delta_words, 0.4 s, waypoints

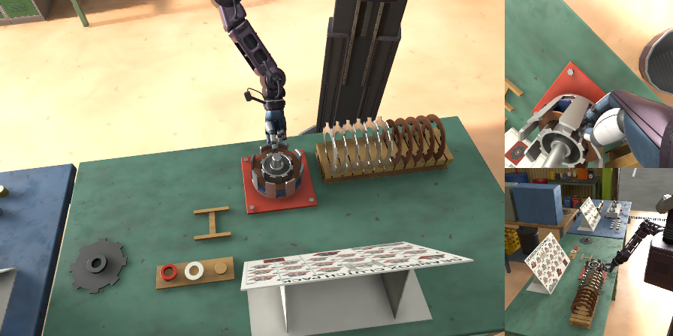R 12 835 658, 9 20 -97, -7 98 20, 0, tips 13 32 104, 20 44 106, 7 42 105, -8 36 47, -18 35 43. Base. Camera 912, -5 81 58, 100 6 0

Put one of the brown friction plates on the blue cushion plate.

R down 1 away 1 tipaway 0 open 1t500505499i500498500m499498499r500500500l500500500 B500500500
